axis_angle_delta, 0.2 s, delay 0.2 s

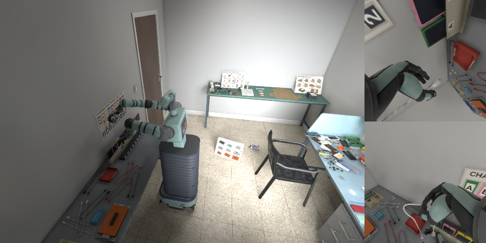R 515 249 1278, -21 69 -70, 98 19 -11, 0, tips 14 34 90, 16 45 91, 5 38 54. L 506 256 1005, -26 91 -31, -96 -28 0, 28, tips 13 -19 105, 18 -59 105, 3 -60 105. Base. Camera -353 1381 2147, 18 -81 -55, -98 -21 -1

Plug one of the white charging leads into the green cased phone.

right position: -0.1 0.1 0.0; thumb: 0.1 0.4 -0.2; index: 0.1 -0.3 -0.2; middle: 0.0 0.0 0.0
left position: -0.2 1.1 -1.4; rotation: -0.43 -0.01 0.90 0.5; gripper: 2.8; thumb: 0.0 0.0 0.0; middle: 0.0 0.0 0.0
base: 0.0 0.0 0.0
